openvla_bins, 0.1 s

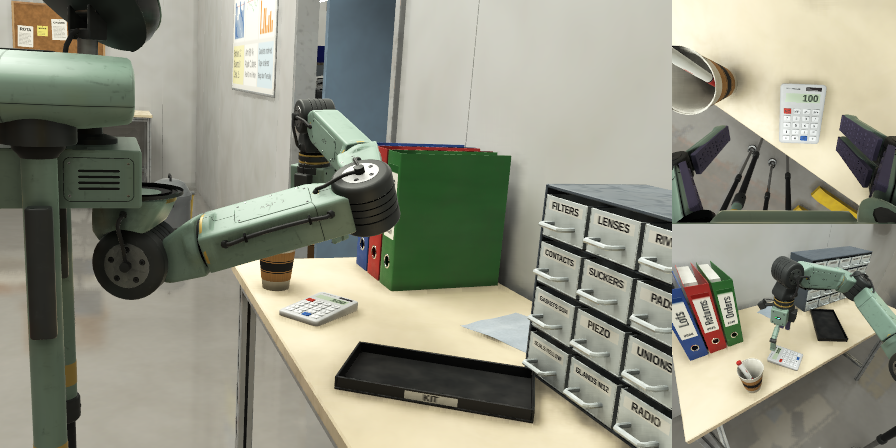R -46 24 1445, -2 96 26, 83 16 -54, 120. Camera 1324, 6 -98 -20

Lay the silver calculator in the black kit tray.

133 139 123 125 130 131 255
